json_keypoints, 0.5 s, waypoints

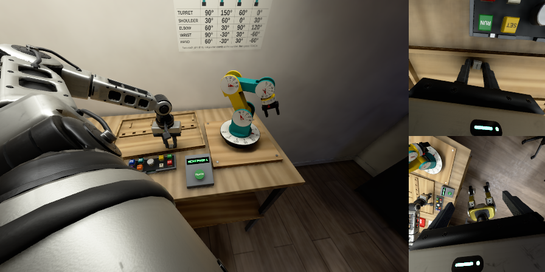R 402 -41 536, 0 0 -100, 0 -100 0, 110. L 296 473 23, 0 0 -100, -73 68 0, 28. Base. Head 45 43. Camera 99 59 483, 52 52 -68, 71 -71 0
{"right": {"points": [401.6, -40.7, 655.9, 401.7, 24.5, 536.0, 401.7, -105.5, 535.9]}, "left": {"points": [296.1, 472.7, 142.9, 278.9, 489.3, 22.9, 314.0, 456.4, 23.0]}, "base": [0.0, 0.0, 0.000], "head": [0.785, 0.751]}

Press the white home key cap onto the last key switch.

{"right": {"points": [401.5, -40.7, 655.9, 401.6, 24.4, 536.0, 401.7, -105.6, 535.9]}, "left": {"points": [295.8, 472.2, 143.0, 285.6, 482.3, 23.0, 306.9, 462.4, 23.0]}, "base": [-0.1, 0.0, 0.000]}
